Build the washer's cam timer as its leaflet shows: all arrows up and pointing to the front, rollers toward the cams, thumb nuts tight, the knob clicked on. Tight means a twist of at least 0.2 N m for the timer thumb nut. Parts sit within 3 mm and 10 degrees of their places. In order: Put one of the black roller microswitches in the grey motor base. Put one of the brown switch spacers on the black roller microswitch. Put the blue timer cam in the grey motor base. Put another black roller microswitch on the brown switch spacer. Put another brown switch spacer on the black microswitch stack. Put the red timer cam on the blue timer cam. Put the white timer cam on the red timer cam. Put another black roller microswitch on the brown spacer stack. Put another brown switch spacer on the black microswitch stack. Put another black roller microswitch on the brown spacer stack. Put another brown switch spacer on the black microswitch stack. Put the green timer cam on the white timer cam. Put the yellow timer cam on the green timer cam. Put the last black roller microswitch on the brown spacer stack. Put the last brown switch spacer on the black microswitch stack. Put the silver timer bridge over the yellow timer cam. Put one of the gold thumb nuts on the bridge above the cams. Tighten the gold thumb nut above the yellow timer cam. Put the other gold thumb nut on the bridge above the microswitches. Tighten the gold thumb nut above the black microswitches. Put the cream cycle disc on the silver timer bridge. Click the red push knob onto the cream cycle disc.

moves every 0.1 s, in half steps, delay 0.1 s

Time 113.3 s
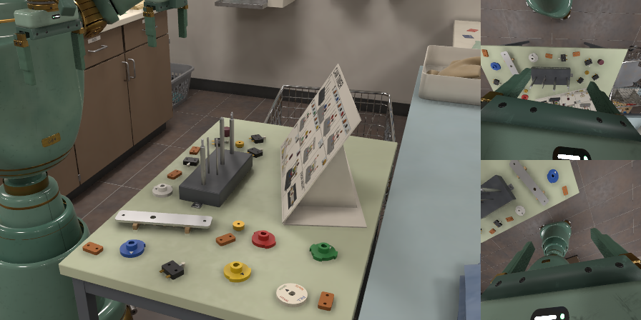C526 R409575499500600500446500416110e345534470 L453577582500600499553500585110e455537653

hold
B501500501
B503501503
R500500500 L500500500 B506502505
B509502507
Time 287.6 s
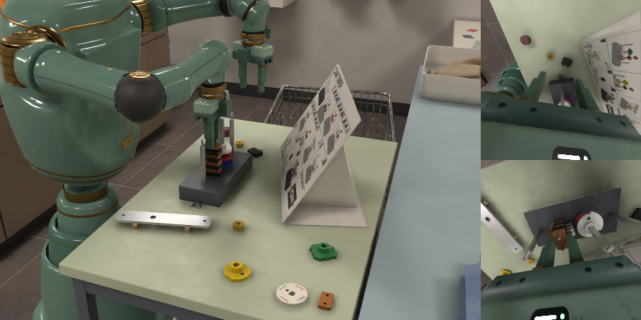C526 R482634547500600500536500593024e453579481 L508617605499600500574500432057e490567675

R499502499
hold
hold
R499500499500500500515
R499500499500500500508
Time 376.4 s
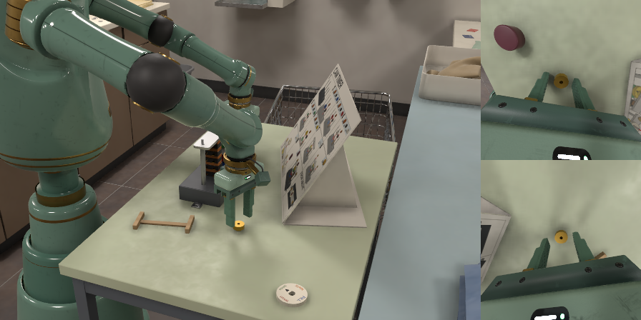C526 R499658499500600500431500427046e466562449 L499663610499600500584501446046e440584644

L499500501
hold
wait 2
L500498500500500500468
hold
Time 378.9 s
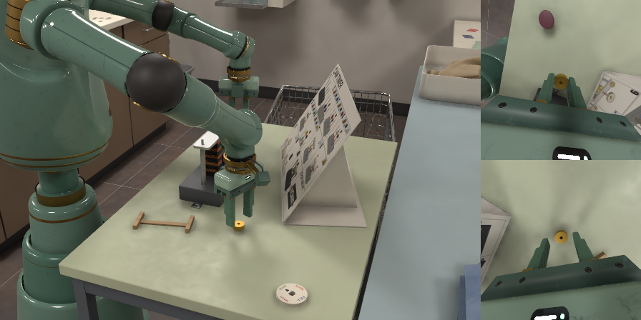C526 R499658499500600500431500427046e466562449 L499641608500600500600500492026e441574651

L498452486500464500500
L498454483499464501500
L497456481499464501500
L495456480500464500500
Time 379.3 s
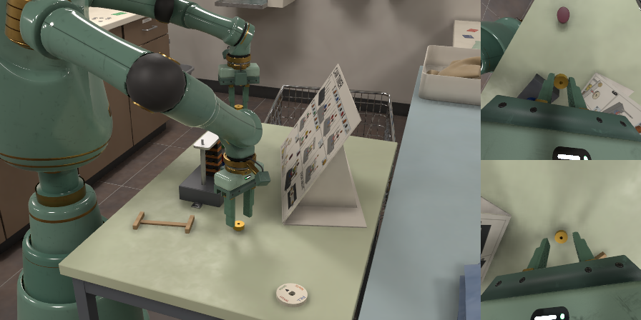C526 R499658499500600500431500427046e466562449 L498631605499600500598501520026e443568651

L495456480500464500500
L494460473500464500500
L493462469500464500500
L494466464500464500500
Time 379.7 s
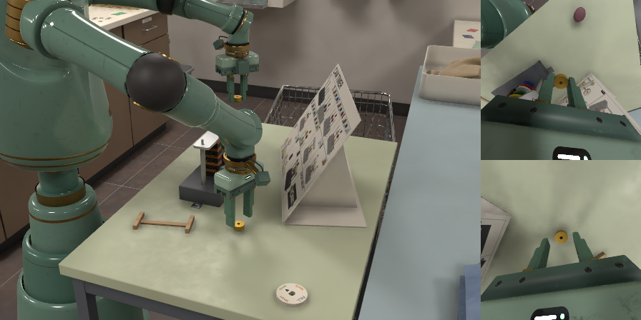C526 R499658499500600500431500427046e466562449 L497623600500600500589500546026e445561651

L493472460500464500500
L493480457500464500500
L495486456499464501500
L492492456499464501500
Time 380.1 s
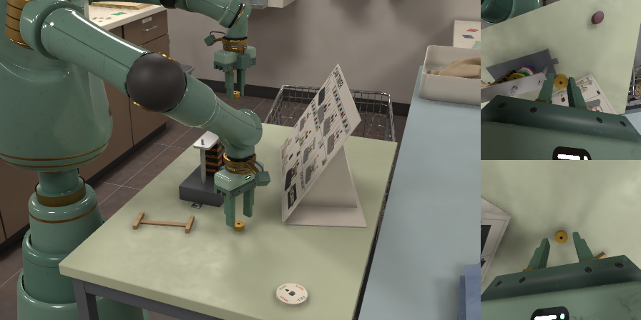C526 R499658499500600500431500427046e466562449 L496617591500600500573500568026e448556646

L490498457500464500500
L492500459500464500500
L494504464500466500500
L494508470499470499500
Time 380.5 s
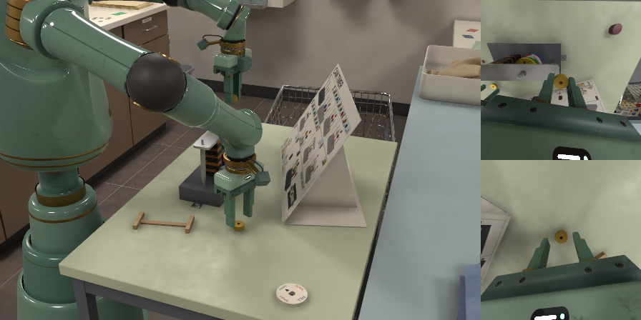C526 R499658499500600500431500427046e466562449 L494617582500600500552500585026e451553640

L495512477499474499500
L495514488500480500500
L496514496500488500500
L499510499
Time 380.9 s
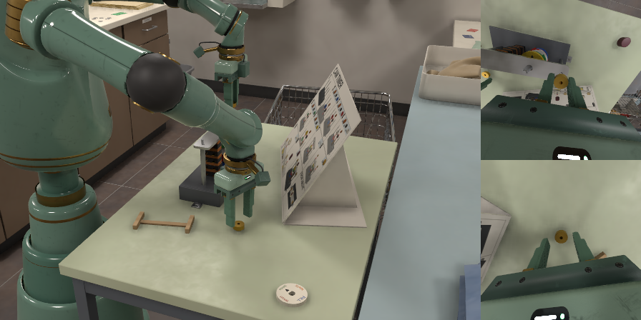C526 R499658499500600500431500427046e466562449 L493620578500600500536500593026e453553637

L500506500500498500500
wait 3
L499500501
hold
L499502501
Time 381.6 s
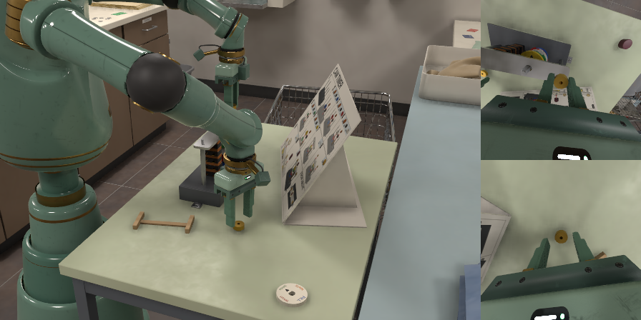C526 R499658499500600500431500427046e466562449 L493621578500600500535500594026e453554636

L499504501
L500504500
hold
L499500499
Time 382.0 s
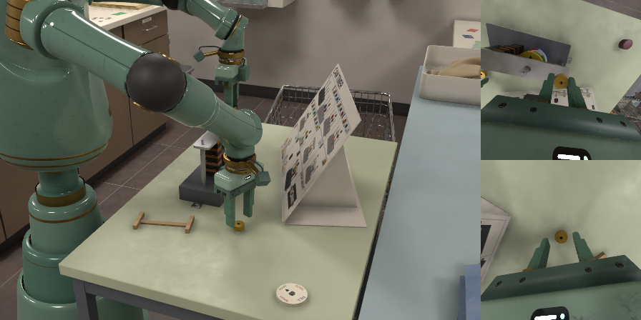C526 R499658499500600500431500427046e466562449 L493622578500600500535500594026e452555636

L500502500
L500504500
hold
L500502500
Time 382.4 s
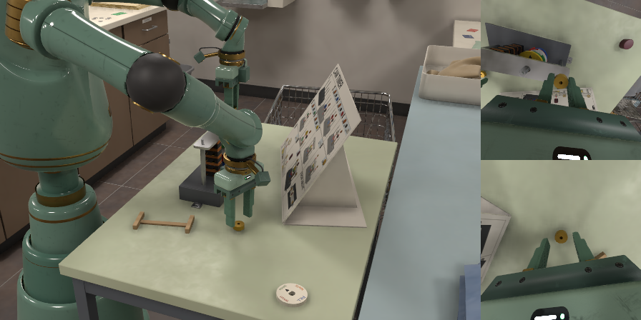C526 R499658499500600500431500427046e466562449 L494623578500600500535500594026e452555636

hold
L499502501
L499502501
L497502500
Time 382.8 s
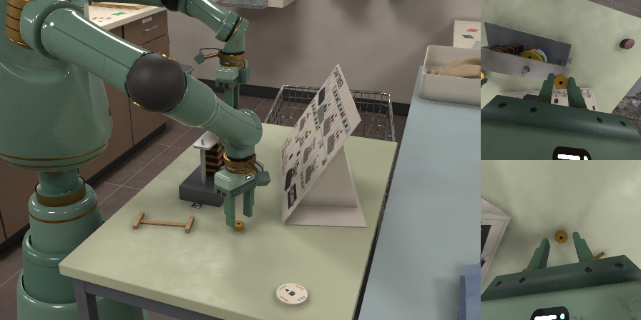C526 R499658499500600500431500427046e466562449 L494624578500600500535500594026e452556636

L499502499
L499504499
L499504501
L499502501
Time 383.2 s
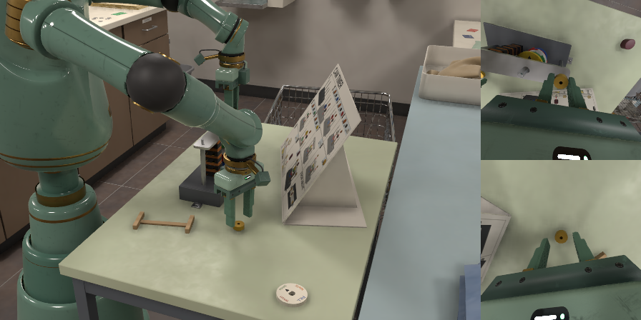C526 R499658499500600500431500427046e466562449 L494624578500600500535500594026e452556636

L499502501
hold
hold
hold
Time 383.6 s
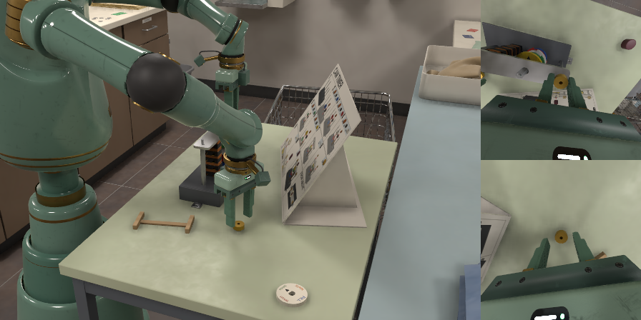C526 R499658499500600500431500427046e466562449 L494625578500600500535500594026e452557636

hold
hold
L497500500
L499502499
hold
L499498501
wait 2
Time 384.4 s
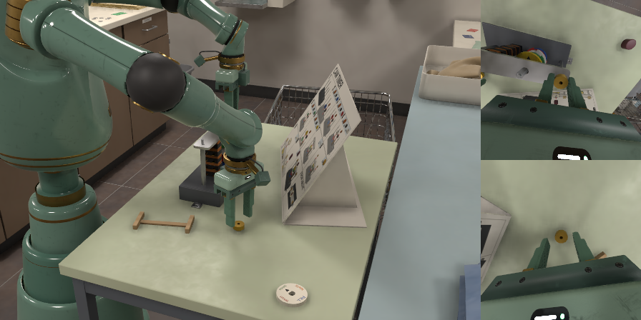C526 R499658499500600500431500427046e466562449 L494625578500600500535500594026e452557636

hold
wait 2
L499498499500500500504
hold
hold
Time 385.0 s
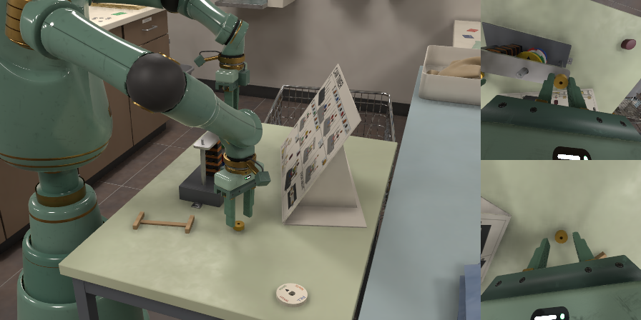C526 R499658499500600500431500427046e466562449 L494625578500600500535500594026e452557636

hold
hold
L499498501
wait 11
L499498501500506500500
L499498501500518500500
L499498501500528500500
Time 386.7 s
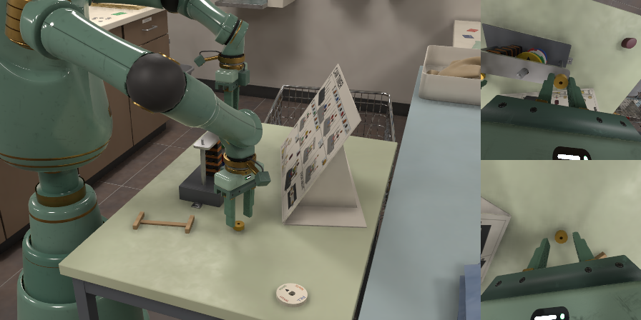C526 R499658499500600500431500427046e466562449 L494625578500600499538501593026e452557636

L499498501500530500500
L499498501500530500500
L499498501500532500500
L499498501500532500500
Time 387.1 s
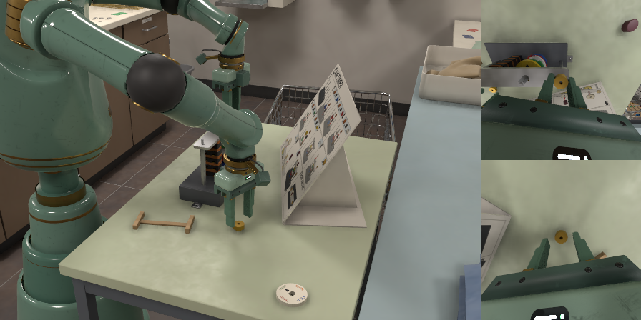C526 R499658499500600500431500427046e466562449 L494625578500600499558501582026e452558636

L499498501500530500500
L499498501500530500500
L499498501500530500500
L499498501500530500500
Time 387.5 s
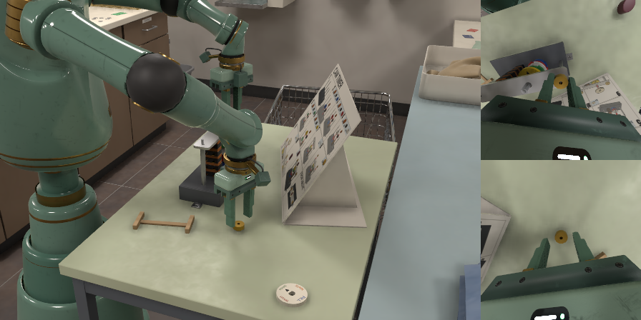C526 R499658499500600500431500427046e466562449 L494625578500600499575501566026e452560636

L499498501500532500500
L499498501500532500500
L497498500500530500500
L497498500500530500500
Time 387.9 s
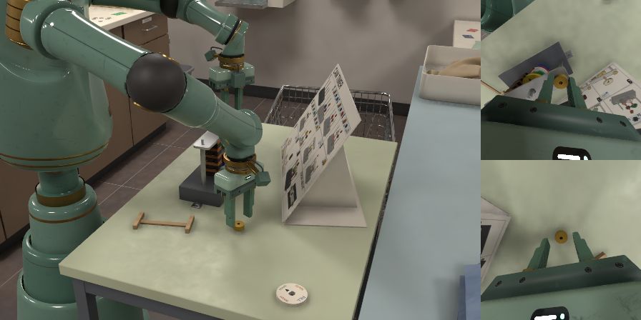C526 R499658499500600500431500427046e466562449 L494625578500600499589501546026e451561636

L497498500500530500500
L499498501500530500500
L499498501500530500500
L499498501500526500500
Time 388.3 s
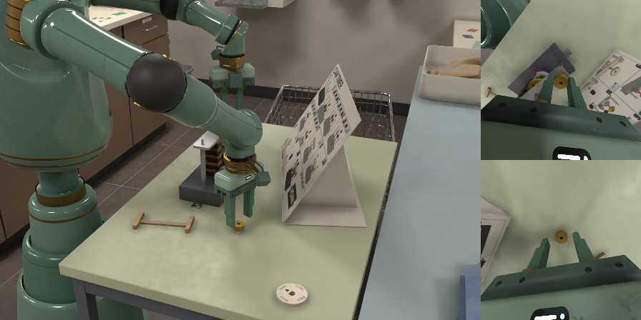C526 R499658499500600500431500427046e466562449 L494625578500600500597501525026e451562636

hold
hold
hold
L497498500500514500500
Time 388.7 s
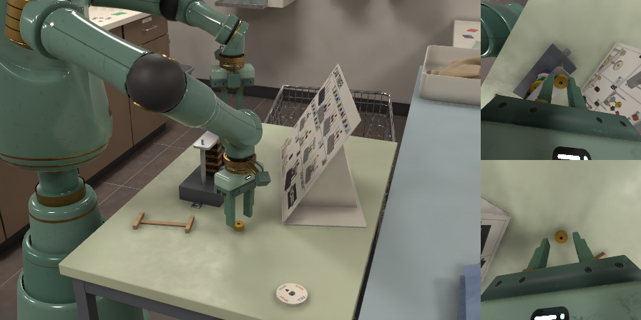C526 R499658499500600500431500427046e466562449 L494625578499600500599501517026e451563636

L499498501500544500500
L499498501500566500500
L499498501500574500500
L499498501500574500500
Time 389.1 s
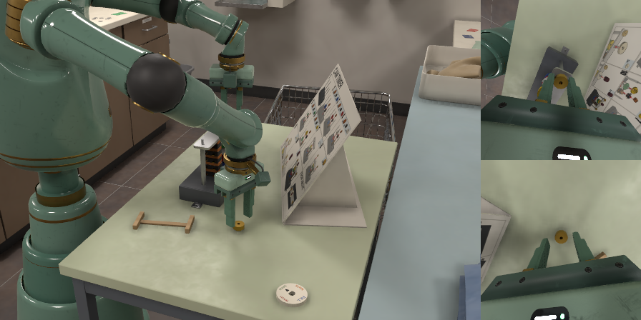C526 R499658499500600500431500427046e466562449 L494625578499600500598501482026e451564636

L499498501500574500500
L499498501500576500500
L499498501500576500500
L499498501500574500500
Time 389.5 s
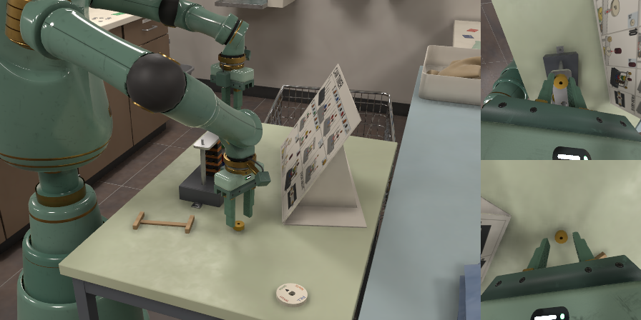C526 R499658499500600500431500427046e466562449 L494625578499600500573501432026e450567636

L499498501500574500500
L499498501500574500500
L499498501500576500500
L497498500500576500500
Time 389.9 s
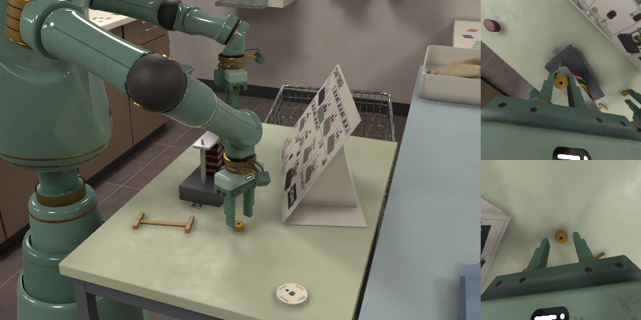C526 R499658499500600500431500427046e466562449 L494625578499600501525501403026e449570635

L499498501500574500500
L499498501500574500500
L499498501500576500500
L499498501500574500500
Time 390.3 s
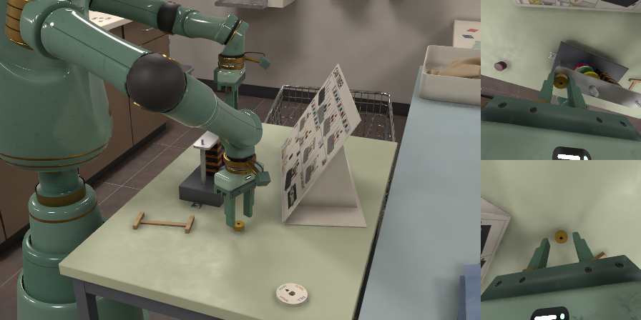C526 R499658499500600500431500427046e466562449 L494625578500600501469501405026e449573634

L497498500500574500500
L497498500500576500500
L497498500500576500500
L499498501500574500500
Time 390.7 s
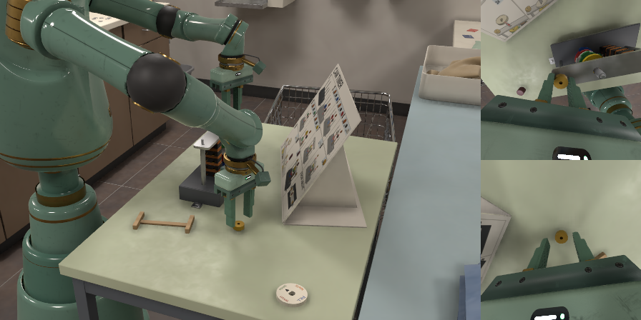C526 R499658499499600500431500427046e466562449 L494625578500600501423501436026e448575634

L499498501500562500500
L499498501500532500500
hold
hold
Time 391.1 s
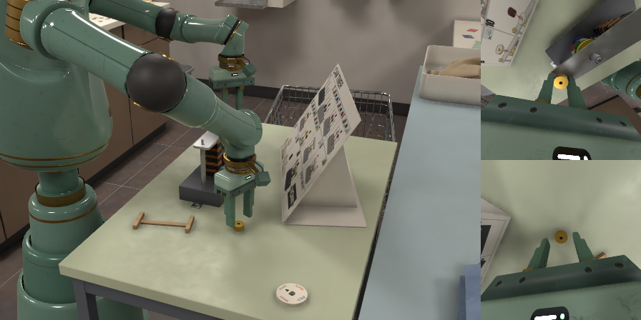C526 R499658499500600500431500427046e466562449 L494625578501600501406501467026e447577633

L499498501500500500515
hold
hold
L499500499
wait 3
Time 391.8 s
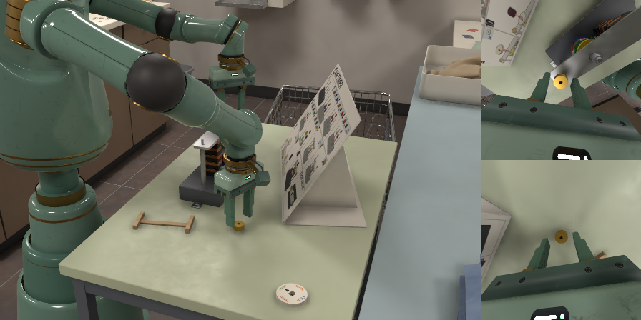C526 R499658499500600500431500427046e466562449 L494625578501600501406501467041e447577633

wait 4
L500498500500488500500
L500500500500464500500
L500500500500446500500
L499498501500438500500
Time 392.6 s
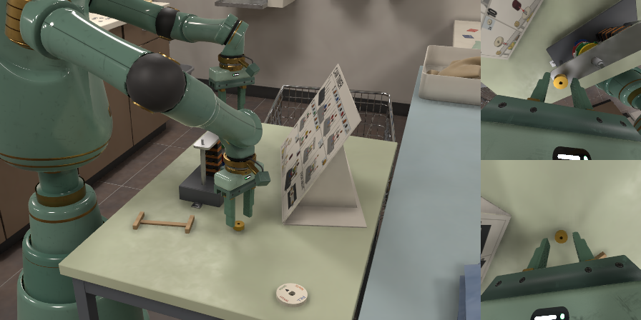C526 R499658499500600500431500427046e466562449 L494626578500600501413501451041e447576633

L499498501500438500500
L497500500500438500500
L500498500500438500500
L500498500500440500500
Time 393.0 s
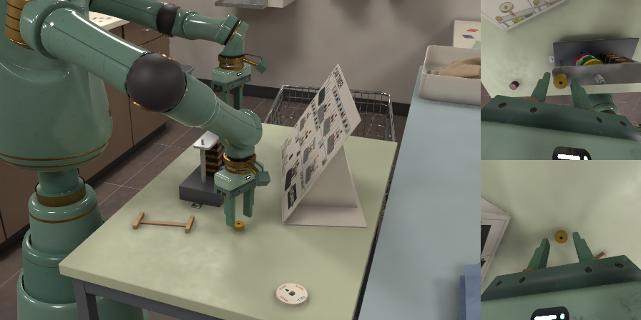C526 R499658499500600500431500427046e466562449 L494625578500600501445501417041e448574634

L499500501500438500500
L499500501500440500500
L500498500500440500500
L500498500500438500500
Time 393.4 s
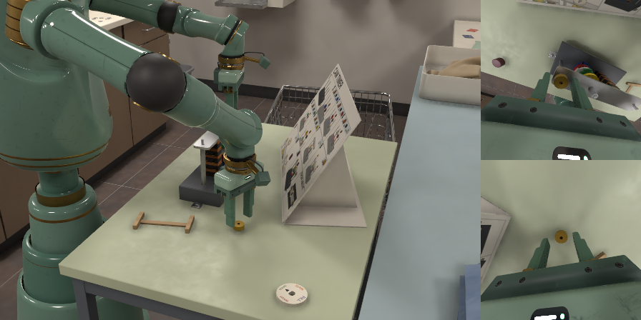C526 R499658499500600500431500427046e466562449 L494626578500600501488501401041e449572635

L499498499500438500500
L499498499501440499500
L500498500501440499500
L497500500500438500500
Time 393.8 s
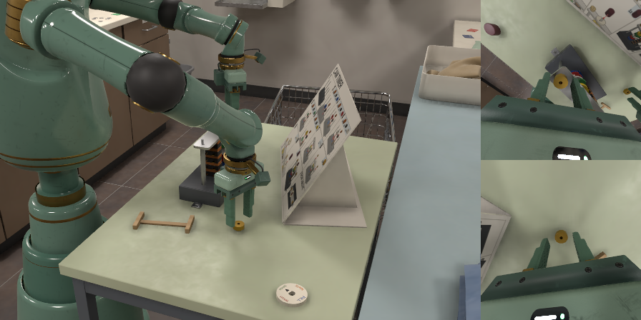C526 R499658499500600500431500427046e466562449 L494625578500600501533501406041e450569635

L499500501500438500500
L500498500500440500500
L499498499500440500500
L497500500500438500500
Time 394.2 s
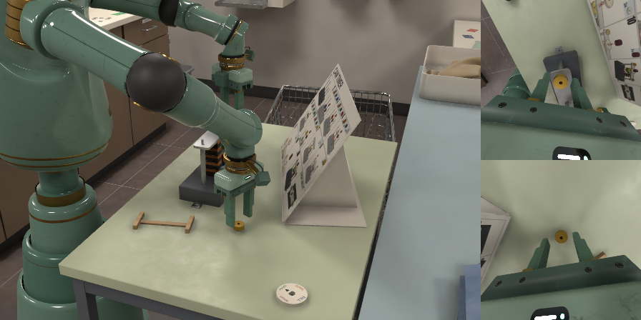C526 R499658499500600500431500427046e466562449 L494625578499600501572501431041e450567635

L499500501499438499500
L499498501499440499500
L500498500500440500500
L500498500500438500500
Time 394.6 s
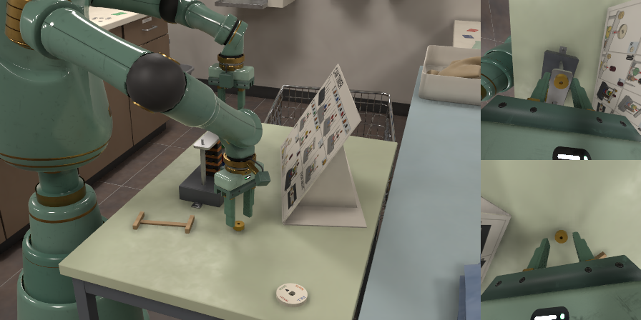C526 R499658499500600500431500427046e466562449 L494625578500600500596500471041e451565636

L499498499499438501500
L497500500499438501500
L500500500500440500500
L500498500500452500500
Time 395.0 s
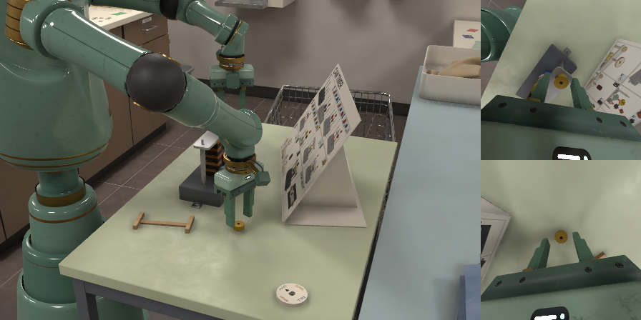C526 R499658499500600500431500427046e466562449 L494625578499600499599501517041e451562636

L499498499500474500500
hold
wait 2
L499500501
hold
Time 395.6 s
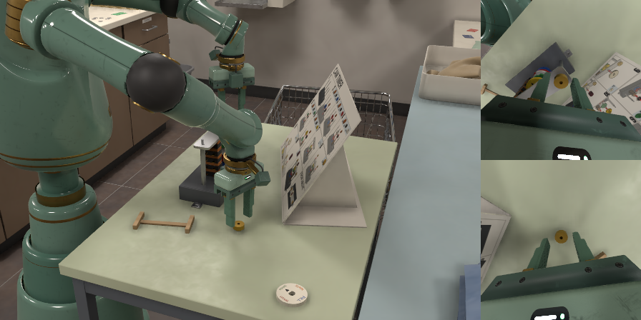C526 R499658499500600500431500427046e466562449 L494625578500600500594501533041e452561636

hold
L500498500
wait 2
L500500500500500500493
hold
L497500500500500500493
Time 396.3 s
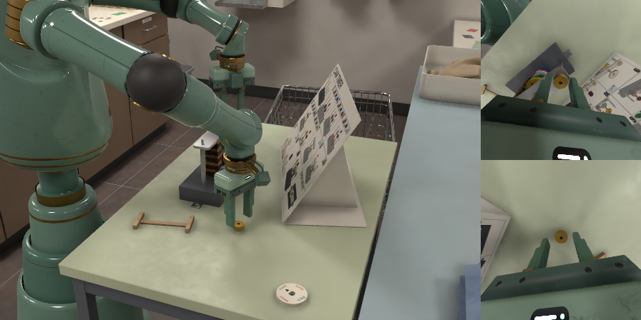C526 R499658499500600500431500427046e466562449 L494625578499600500594501533034e452561636

L497498500
L499498501500500500493
hold
hold
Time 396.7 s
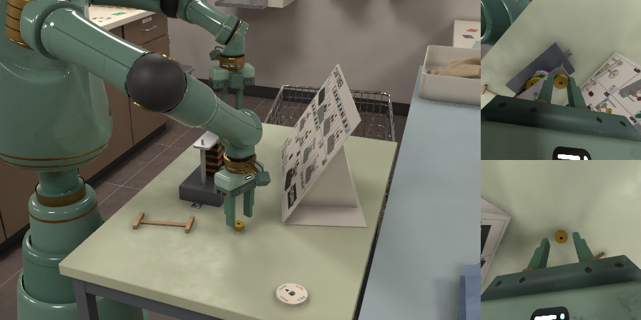C526 R499658499500600500431500427046e466562449 L494625578499600500594501533026e452561636

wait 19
L500498500500516500500
L500498500500546500500
L500498500500570500500
L500498500500578500500
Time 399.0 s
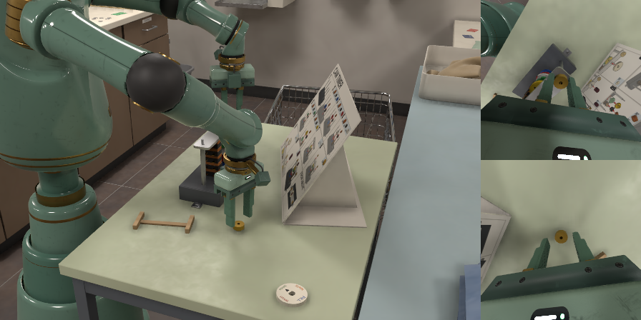C526 R499658499500600500431500427046e466562449 L494625578499600500599501511026e451562636

L500498500500578500500
L500498500500580500500
L500498500500580500500
L500498500500580500500
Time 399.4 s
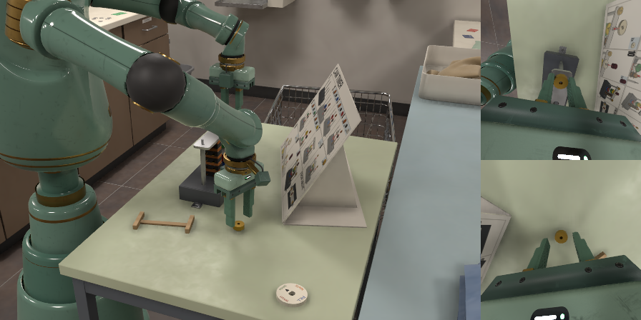C526 R499658499500600500431500427046e466562449 L494625578499600500588501453026e451565636

L499498499500580500500
L499498499500580500500
L499498499500580500500
L499498499500578500500
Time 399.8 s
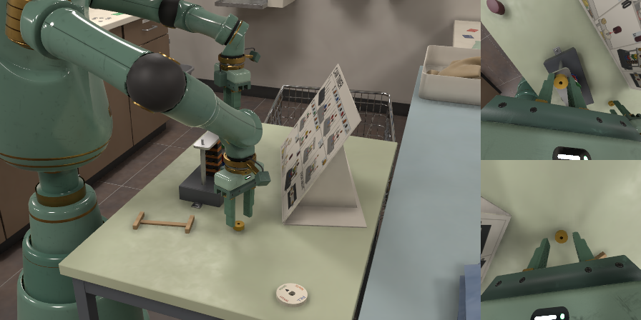C526 R499658499500600500431500427046e466562449 L494625578499600501546501411026e450568635

L499498499500578500500
L499498499500580500500
L497498500500580500500
L497498500500578500500
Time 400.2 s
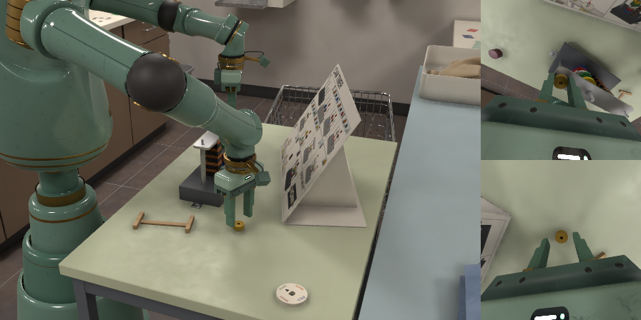C526 R499658499500600500431500427046e466562449 L494625578500600501489501401026e449571635

L497498500500580500500
L497498500500580500500
L500498500500580500500
L497498500500580500500
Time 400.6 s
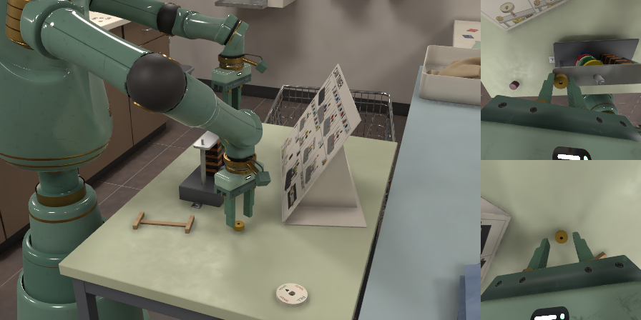C526 R499658499499600500431500427046e466562449 L494626578500600501434501424026e448573634

L499498501500578500500
L499498501500564500500
L499498501500534500500
hold
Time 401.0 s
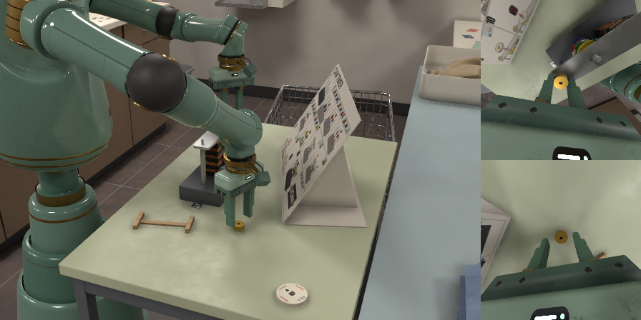C526 R499658499500600500431500427046e466562449 L494626578501600501406501466026e448576634

hold
L499498501500500500515
hold
hold
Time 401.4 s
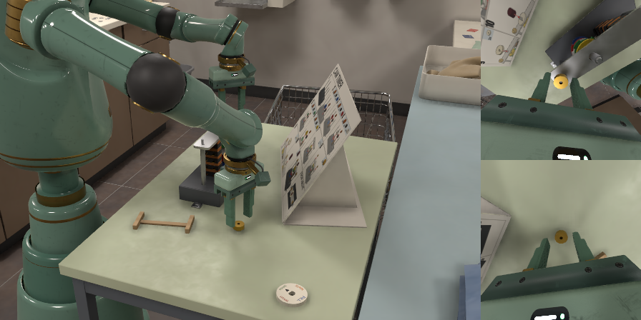C526 R499658499500600500431500427046e466562449 L494625578501600500405501467041e447576634

L499500499
hold
hold
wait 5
L500498500500488500500
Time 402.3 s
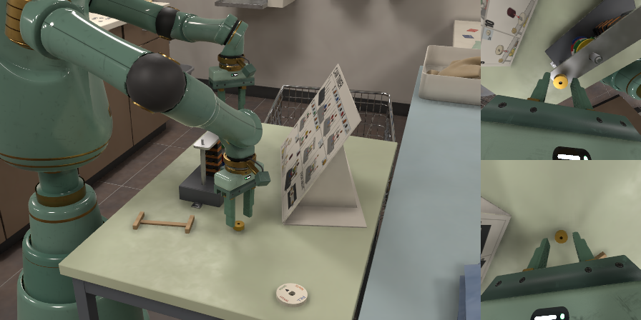C526 R499658499500600500431500427046e466562449 L494626578501600501406501467041e447576633

L500498500500464500500
L499500501500446500500
L499500501500438500500
L500500500500438500500
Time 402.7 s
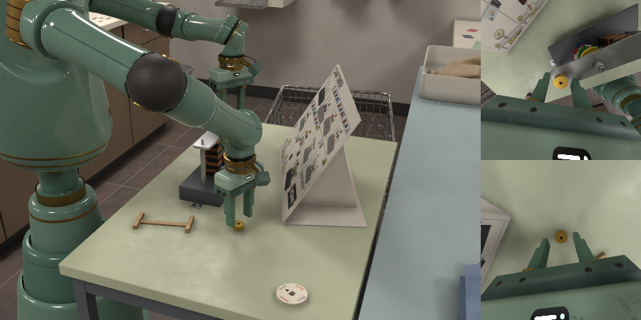C526 R499658499500600500431500427046e466562449 L494626578500600501419501441041e448575634

L500498500500438500500
L500498500500438500500
L499500501500440500500
L499500501500440500500
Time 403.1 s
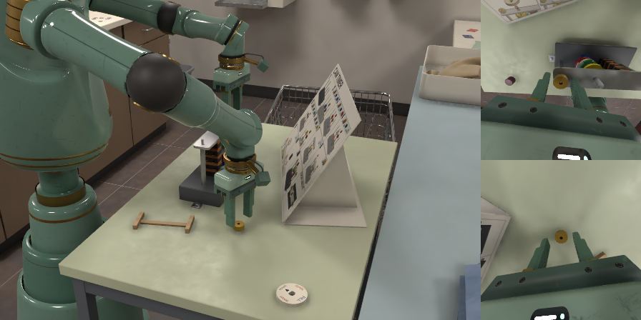C526 R499658499500600500431500427046e466562449 L494625578500600501454501411041e449573634

L499498501500438500500
L499498499500438500500
L499500499500438500500
L499498499500438500500
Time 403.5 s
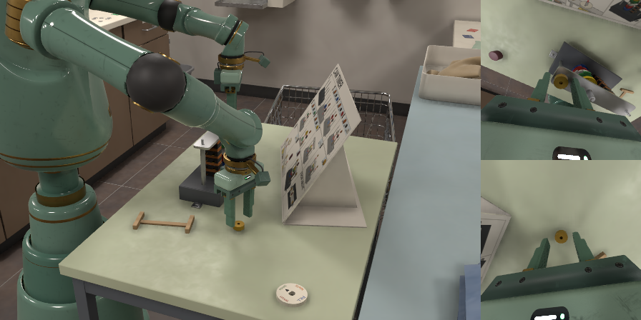C526 R499658499500600500431500427046e466562449 L494626578500600501499501400041e449570635

L499498501500440500500
L499500501500440500500
L499498499500438500500
L499498499500438500500
